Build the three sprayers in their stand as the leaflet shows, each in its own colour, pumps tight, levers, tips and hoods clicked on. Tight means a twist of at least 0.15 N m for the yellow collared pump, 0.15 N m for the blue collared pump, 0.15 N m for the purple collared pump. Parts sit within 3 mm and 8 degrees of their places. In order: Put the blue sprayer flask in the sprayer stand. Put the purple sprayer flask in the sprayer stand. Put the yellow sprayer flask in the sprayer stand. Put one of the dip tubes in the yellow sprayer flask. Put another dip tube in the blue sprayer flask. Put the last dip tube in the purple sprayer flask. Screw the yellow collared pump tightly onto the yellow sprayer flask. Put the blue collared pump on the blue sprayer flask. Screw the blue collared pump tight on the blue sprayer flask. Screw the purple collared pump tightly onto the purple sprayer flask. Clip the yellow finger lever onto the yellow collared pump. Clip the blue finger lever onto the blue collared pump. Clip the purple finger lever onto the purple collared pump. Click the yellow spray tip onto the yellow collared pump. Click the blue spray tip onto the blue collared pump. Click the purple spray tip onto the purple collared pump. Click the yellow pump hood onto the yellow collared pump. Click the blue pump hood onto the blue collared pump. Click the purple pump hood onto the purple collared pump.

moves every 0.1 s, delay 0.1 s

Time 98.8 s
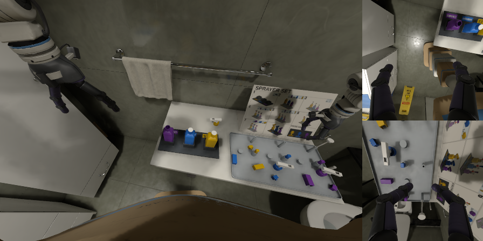C552 R657629330499600499520501598040t500471646i500527647e623543290 L435567314500600500600500503126t500575646i500426647e398487273

B497488500
B495476501
B492465501
B490458501
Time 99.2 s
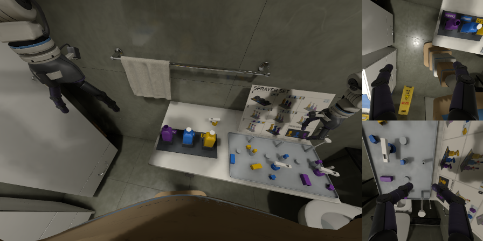C552 R658629330500600499520501598040t500471646i500527647e625542289 L436567314500600500600500503126t500575646i500426647e400487273

B489454501
B489453501
B490457500
B492467500
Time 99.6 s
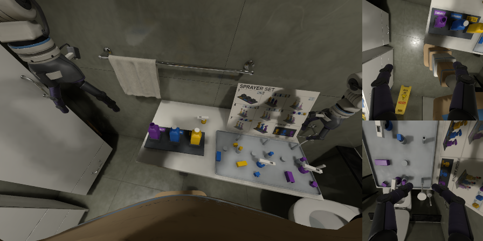C552 R657629331500600499520501598040t500471646i500527647e623542290 L435567314500600500600500503126t500575646i500426647e398487273

B495476500
R495496498
hold
hold
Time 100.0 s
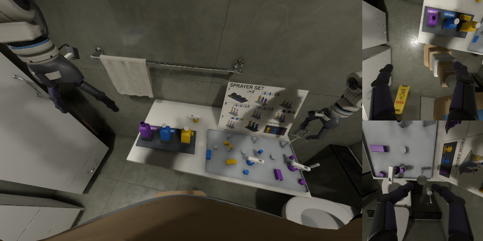C552 R656629331499600499520501598040t500471646i500527647e621542290 L434567314500600500600500503126t500575646i500426647e396487273

hold
hold
hold
hold
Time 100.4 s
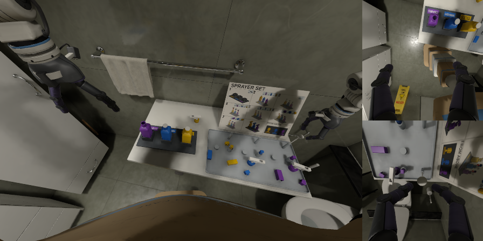C552 R657629331500600499520501598040t500471646i500527647e623543290 L436567314500600500600500503126t500575646i500426647e399487273

hold
hold
hold
hold
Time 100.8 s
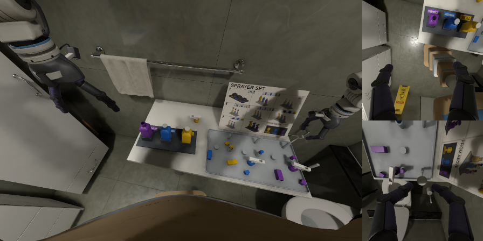C552 R657629331500600499520501598040t500471646i500527647e623542290 L435567314500600500600500503126t500575646i500426647e398487273

R498498497
R498498496
R497497496501500500500
hold
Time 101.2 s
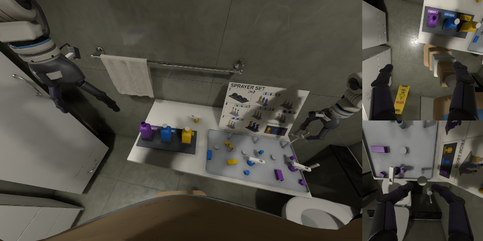C552 R657629330500600499520501598040t500471646i500527647e623542289 L435567314500600500600500503126t500575646i500426647e398487273

R498498498
hold
hold
hold
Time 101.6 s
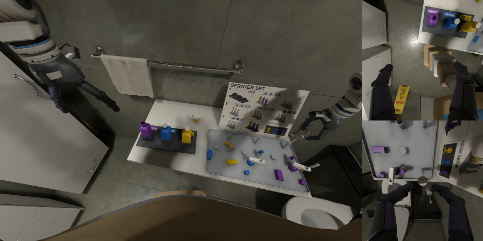C552 R656629330499600500520500598040t500471646i500527647e624542288 L435567314500600500600500503126t500575646i500426647e398487273

hold
hold
R497497497
R495497497
hold
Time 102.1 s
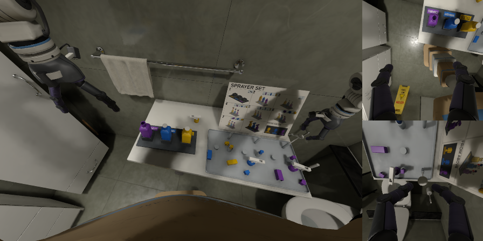C552 R656629330500600500520500598040t500471646i500527647e624541288 L435567314500600500600500503126t500575646i500426647e398487273

hold
R498506497500501499500
R498513497
R499515497
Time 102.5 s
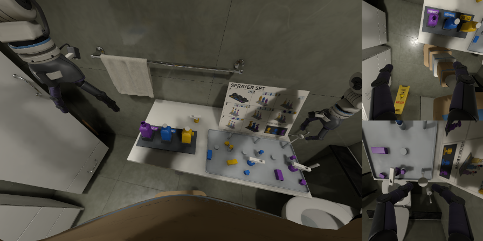C552 R656630330500600500521500598040t500471646i500527647e625542287 L435567314500600500600500503126t500575646i500426647e398487273

R499512498
R498507498
hold
hold
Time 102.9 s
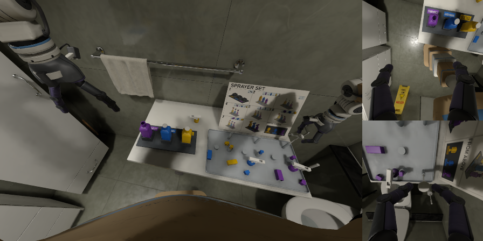C552 R656636330500600500521500598040t500471646i500527647e624546288 L435567314500600500600500503126t500575646i500426647e398487273

Rt500506500i500494500
hold
Rt500506500i500494500
Rt500506500i500494500
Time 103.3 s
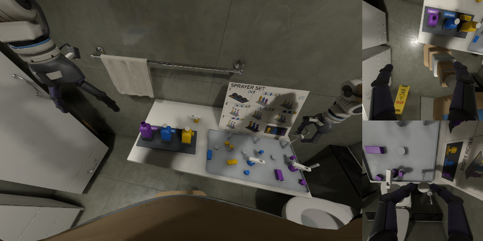C552 R656636330500600500521500598030t500476646i500523647e624545288 L435567314500600500600500503126t500575646i500426647e398487273

Rt500506500i500494500
Rt500506500i500494500
Rt500503499i500494498
Ri500494497
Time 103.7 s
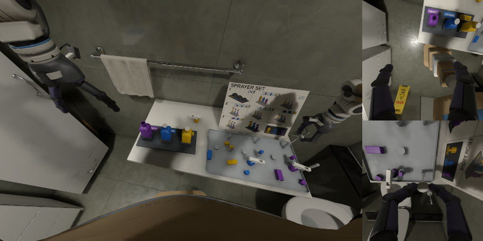C552 R656636330500600500521500598023t500481647i500520648e624545288 L435567314500600500600500503126t500575646i500426647e398487273

Rt500502498
hold
Ri500496499
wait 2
R498490498
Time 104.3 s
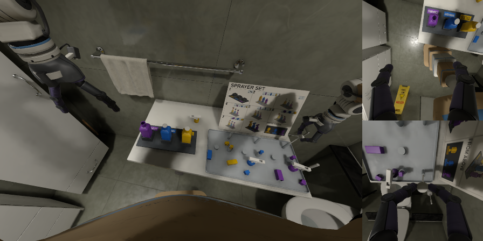C552 R656636330500600500521500598022t500480646i500519647e624545288 L435567314500600500600500503126t500575646i500426647e398487273

R499481498
R498473498
R498468497
R497463497
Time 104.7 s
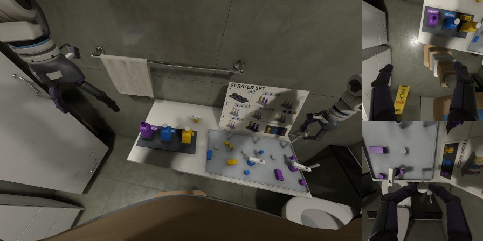C552 R656630330501600500521500598022t500480646i500519647e625541287 L435567314500600500600500503126t500575646i500426647e398487273

R495461498499499500500
R484469500499496500500
R471481501500493500500
R459491502500489500500
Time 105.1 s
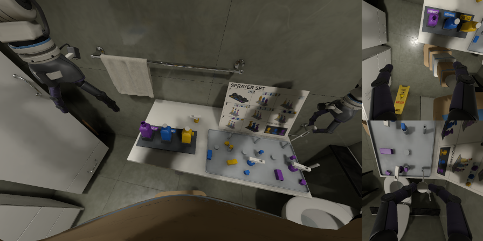C552 R653616330501600500519500598022t500480646i500519647e627533285 L435567314500600500600500503126t500575646i500426647e398487273

R451496502500486500500e502492496
R447499504500485501500
R445499504500485501500e492493509
R447499504499485501500e489493512
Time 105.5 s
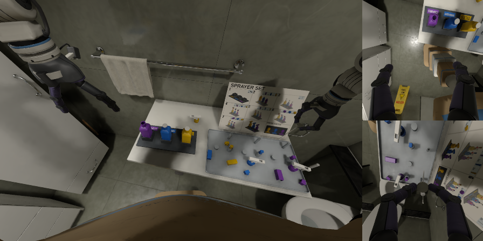C552 R634614333501600501500499600022t500480646i500519647e630529281 L435567314500600500600500503126t500575646i500426647e398487273

R447499504500485501500e487496515
R447501504500486501500e485498517
R447502504500485501500
R449503504500485501500
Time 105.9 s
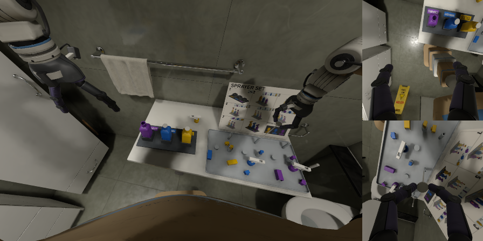C552 R613614335501600500479500598022t500480646i500519647e625527286 L435567314500600500600500503126t500575646i500426647e398487273

R454503503500487501500
R464502502500490501500
R475501501500493500500
R487499500
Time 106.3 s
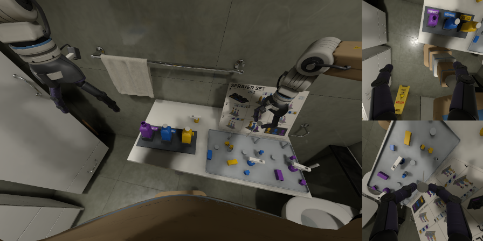C552 R594616337501600500460500592022t500480646i500519647e618528293 L436567314500600500600500503126t500575646i500426647e399487273

R495499499500499501500
hold
hold
R500498499
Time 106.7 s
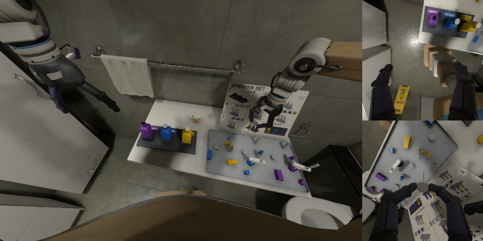C552 R590617337500600500457500590022t500480646i500519647e616528294 L436567314500600500600500503126t500575646i500426647e398487273

hold
R500498500
R501498500
hold
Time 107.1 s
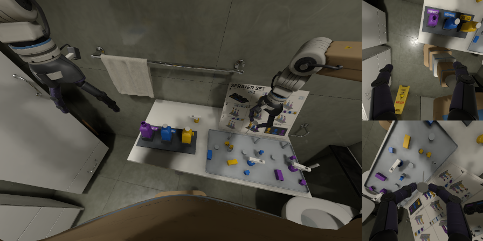C552 R591616338500600500457500590022t500480646i500519647e616528294 L436567314500600500600500503126t500575646i500426647e398487273

hold
hold
B501501504
B503506515
B505512531
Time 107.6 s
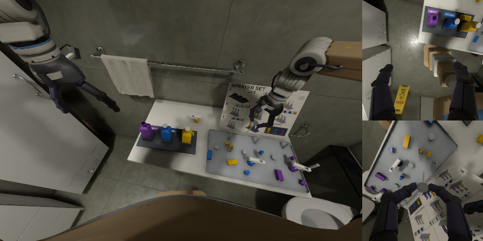C552 R591616338500600500457500590022t500480646i500519647e616528294 L435567314500600500600500503126t500575646i500426647e398487273

B508519546
B510523557
B512527566
B512528571
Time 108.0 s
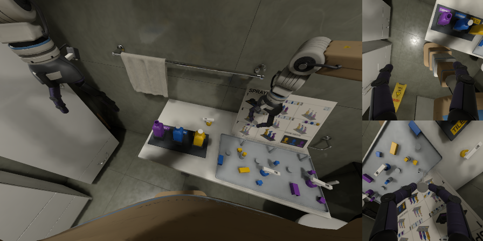C552 R590616338500600500457500590022t500480646i500519647e615528295 L435567314500600500600500503126t500575646i500426647e397487273

R501499498 B512528570
B511526564
B509521553
B507516541
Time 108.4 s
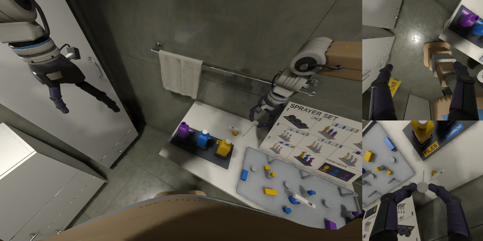C552 R591616337500600500457500590022t500480646i500519647e617528294 L436567314500600500600500503126t500575646i500426647e399487272

B505510524
hold
hold
hold
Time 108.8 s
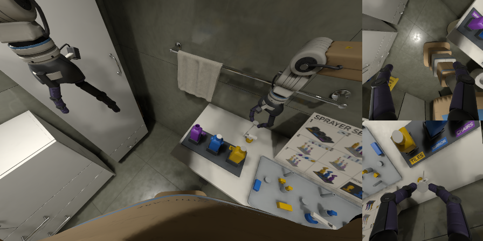C552 R591616337500600500457500590022t500480646i500519647e618528294 L436567314500600500600500503126t500575646i500426647e399487273

hold
hold
R487494500500497500500e490493506
R475489501500493500500e482487510
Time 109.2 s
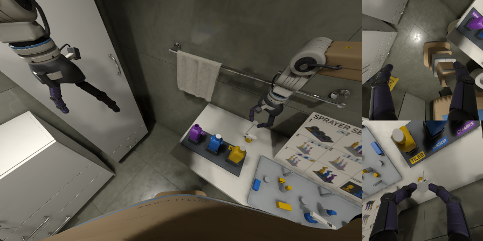C552 R591617338500600500457500590022t500480646i500519647e616528294 L436567314500600500600500503126t500575646i500426647e398487273

R462483502500489500500
R453480503500487500500
R448478503500486500500e462483516
R447477503500485500500e457479514
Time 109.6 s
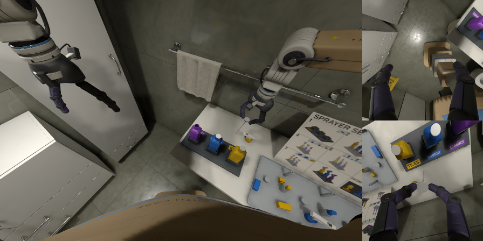C552 R576611339500600500445500583022t500480646i500519647e607522299 L436567314500600500600500503126t500575646i500426647e398487273

R446477503500485500500e455481512
R447478503500485500500
R447478503500485500500
R447478504500485501500
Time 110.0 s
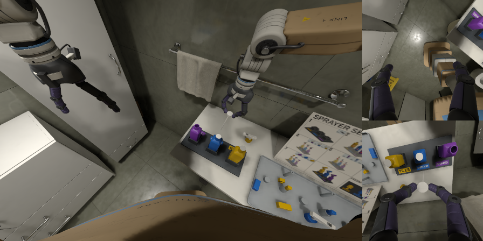C552 R554602341501600500428500569022t500480646i500519647e590514304 L436567314500600500600500503126t500575646i500426647e399487273

R449482504500485501500
R451486503500485500500
R461493502501489500500
R472497501501492501500
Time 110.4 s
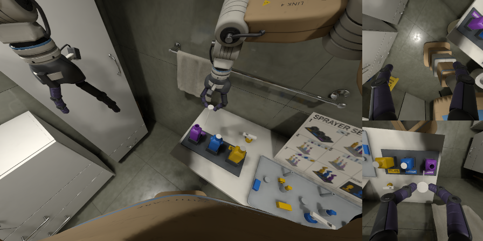C552 R532595344501600500415501552022t500480646i500519647e569512305 L436567314500600500600500503126t500575646i500426647e399487273

R487500500500496501500
hold
hold
hold
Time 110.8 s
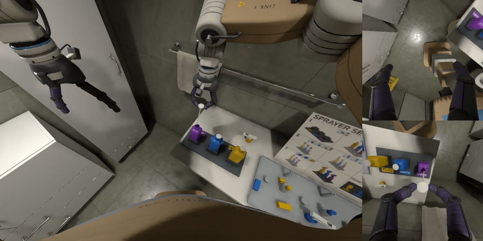C552 R524594344500600500411500545022t500480646i500519647e561512305 L436567314500600500600500503126t500575646i500426647e399487273

hold
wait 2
R502499498
R503500498
hold
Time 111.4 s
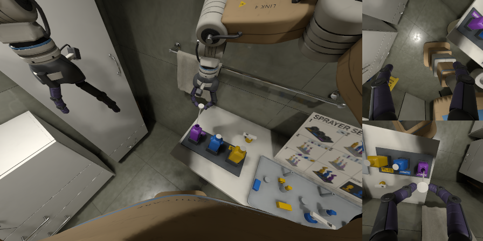C552 R524594344500600500411500546022t500480646i500519647e561512305 L436567314500600500600500503126t500575646i500426647e399487273

hold
hold
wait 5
R504507500
R506515502
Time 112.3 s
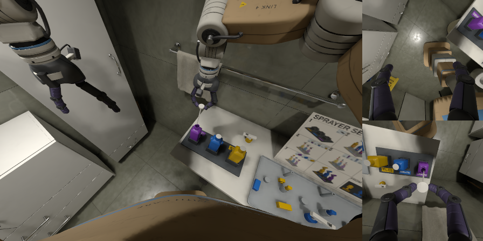C552 R525595344500600500411500546022t500480646i500519647e561512305 L436567314500600500600500503126t500575646i500426647e399487273

R504522502
R501526500
R499534498e496519505
R498540496
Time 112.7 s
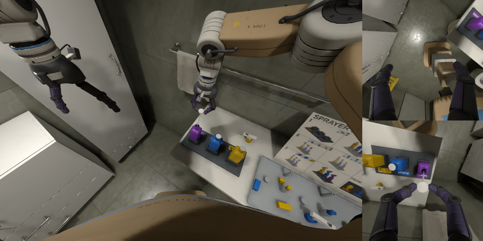C552 R526606346500600499411500546022t500480646i500519647e562518307 L436567314500600500600500503126t500575646i500426647e399487273

R497539496
R498536497
R499529497
R500523497
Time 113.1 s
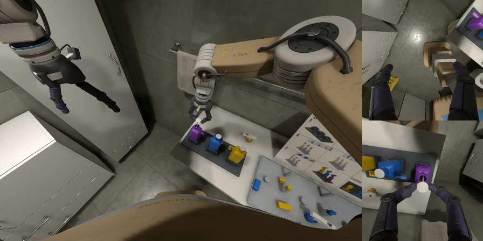C552 R524622345500600499411501546022t500480646i500519647e560528309 L436567314500600500600500503126t500575646i500426647e399487273

R500519498
R501517498
R502510499
hold
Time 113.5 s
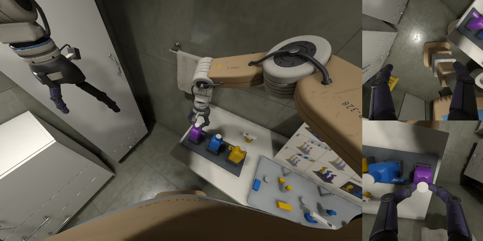C552 R524631344500600500411500546022t500480646i500519647e558535309 L436567314500600500600500503126t500575646i500426647e399487273

hold
hold
Rt500501500i500498499
Rt500501500i500499500
Rt500498500i500502500
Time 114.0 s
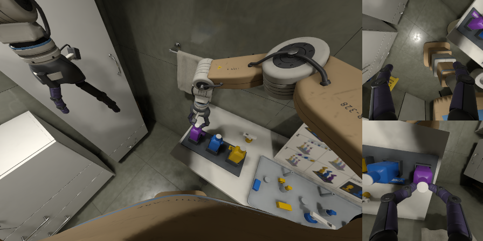C552 R524631345500600500411500546023t500480646i500519647e558536309 L436567314500600500600500503126t500575646i500426647e399487273

Rt500496500i500504500
Rt500493500i500507500
Rt500495500
Rt500498500
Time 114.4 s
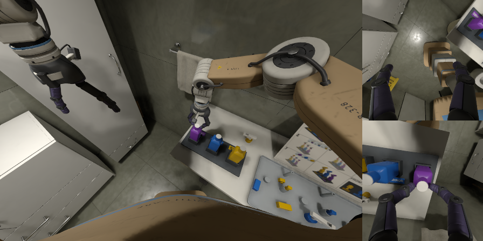C552 R524631345500600500411500546033t500474646i500524647e558536309 L436567314500600500600500503126t500575646i500426647e399487273

Ri500501500
R502493498500499500500
R503483498500498500500
R512479498500494500500t500495500i500505500
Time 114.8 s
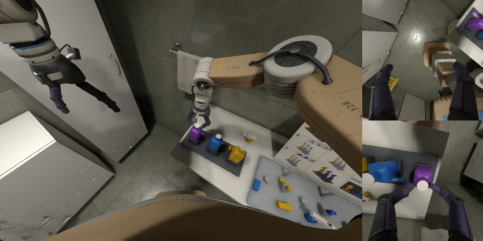C552 R524629345500600500411500545036t500473646i500526647e559535309 L436567314500600500600500503126t500575646i500426647e399487273

R525485498500488500500
R540494498500480500500
R551504498500474500500
R558512498500469501500e547503499
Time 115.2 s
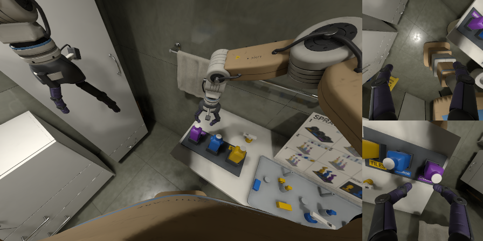C552 R536625344500600500403500524046t500469646i500531647e569529310 L436567314500600500600500503126t500575646i500426647e399487273

R560517498500468501500e548512497
R560520497500468500500e544517495
R560521497500468499500e541519493
R559522498500468499500e535520491
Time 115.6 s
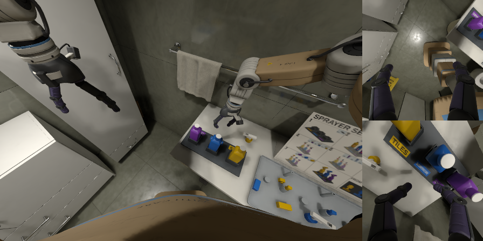C552 R561633344499600500402499478046t500468646i500531647e589532308 L436567314500600500600500503126t500575646i500426647e398487273

R559522498500468500500e533520490
R559521498501468500500e530518489
R559520498501468500500e525517488
R556520498501470499500e520521489
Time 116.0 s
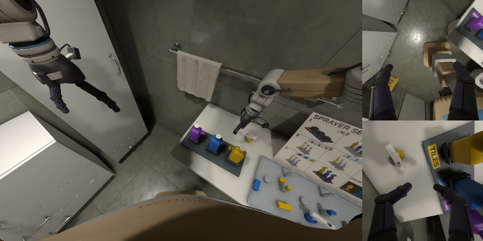C552 R586643343499600500423499436046t500468646i500531647e604540303 L436567314500600500600500503126t500575646i500426647e398487273

R550518498501472499500e514519491
R539513498501478500500e509516494
R529509498500483500500
R517505498501490499500
